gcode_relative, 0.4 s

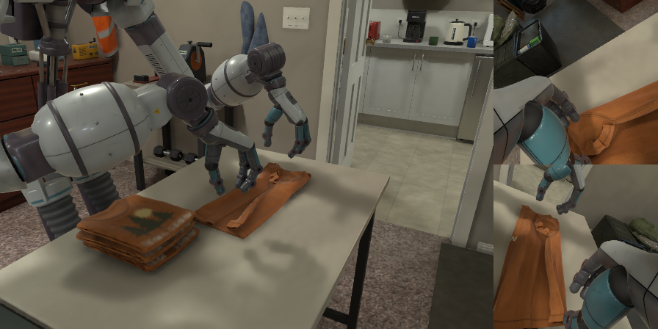R 534 -124 124, 2 -1 -100, 66 75 1, 31, tips 22 32 153, 30 83 155, 6 83 155. L 571 182 119, -22 2 -97, -97 8 23, 58, tips 21 -19 153, 30 -97 155, 5 -98 155. Base. Camera 828 -878 515, -30 87 -39, 94 33 1

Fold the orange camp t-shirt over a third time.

T1 G91 G1 X8.4 Y1.6 Z-9.8 A-0.2 B0.5 C12.4 S26.7
T1 M100 (thumb) 0.2 2.1 0.0
T1 M100 (index) 0.0 -2.1 0.0
T1 M100 (middle) 0.0 -0.9 0.0
T2 G91 G1 X5.3 Y-9.3 Z-13.4 A0.3 B3.5 C1.9 S60.8
T2 M100 (thumb) -0.1 1.2 0.0
T2 M100 (index) 0.0 -1.0 0.0
